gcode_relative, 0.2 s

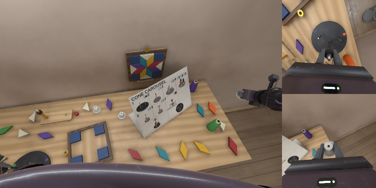R 566 -507 260, 67 -9 -74, -13 -99 0, 32. L 127 616 162, 1 0 -100, -96 27 -1, 25. Base. Camera 125 6 831, 57 5 -82, 8 -100 0

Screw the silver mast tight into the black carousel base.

T1 G91 G1 X0.0 Y0.0 Z0.0 A0.0 B0.0 C0.0 S0.0
T2 G91 G1 X1.0 Y-0.6 Z-8.1 A0.2 B0.3 C0.0 S0.0
